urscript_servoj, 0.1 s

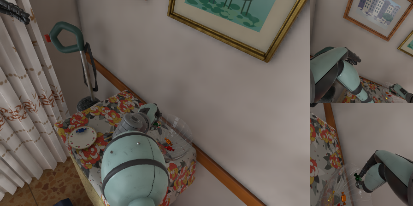R joints 99 37 -110 99 -144 41 -136, 685 -117 1011, 50 -17 -85, 68 69 26, 3, tips 15 35 124, 16 61 125, 7 45 63, -10 43 55. L joints 48 40 22 133 74 -109 85, 436 286 1282, 35 -79 -50, -92 -40 -1, 96, tips 15 12 123, 21 -106 124, 4 -106 125, -13 -107 122. Torso joints 415. Camera 363 -388 1527, 54 47 -70, 73 -68 10
servoj([1.7346, 0.6477, -1.9160, 1.7237, -2.5170, 0.7088, -2.3814]) # right
rq_move(248) # right
set_thumb([0.015, 0.035, 0.124]) # right
set_index([0.016, 0.061, 0.125]) # right
set_middle([0.007, 0.045, 0.063]) # right
set_ring([-0.010, 0.043, 0.055]) # right
servoj([0.8383, 0.7065, 0.3774, 2.3229, 1.2949, -1.8991, 1.4813]) # left
rq_move(0) # left
set_thumb([0.015, 0.012, 0.123]) # left
set_index([0.021, -0.106, 0.124]) # left
set_middle([0.004, -0.106, 0.125]) # left
set_ring([-0.013, -0.107, 0.122]) # left
set_torso([0.415])

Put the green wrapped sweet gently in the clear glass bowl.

servoj([1.7158, 0.6429, -1.9142, 1.7094, -2.5357, 0.7041, -2.3735]) # right
rq_move(255) # right
set_thumb([0.016, 0.045, 0.121]) # right
set_index([0.018, 0.051, 0.122]) # right
set_ring([-0.010, 0.043, 0.056]) # right
